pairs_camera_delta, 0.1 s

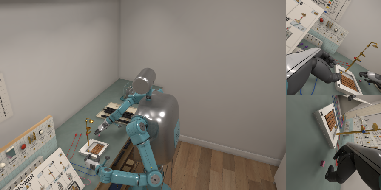R -370 312 1732, -54 53 66, -59 32 -74, 15, tips 17 26 107, 17 68 108, 6 43 74. L -326 408 1389, -6 -21 98, 100 3 6, 31, tips 15 -23 125, 21 -70 125, 4 -70 125. Base. Camera 1125, 6 -89 -46

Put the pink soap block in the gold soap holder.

R: position x=-1 y=+4 z=+3 rotation rx=+2.4 ry=-8.5 rz=-0.8 grip=+1 thumb thumb_x=+0 thumb_y=+0 thumb_z=+1 index index_x=+0 index_y=+0 index_z=+0 middle middle_x=+0 middle_y=+0 middle_z=-1 | L: position x=+0 y=+0 z=+0 grip=-1 thumb thumb_x=+0 thumb_y=+0 thumb_z=+0 index index_x=+0 index_y=+0 index_z=+0 middle middle_x=+0 middle_y=+0 middle_z=+0 | base forward=+0 left=+0 turn_left=+0.0
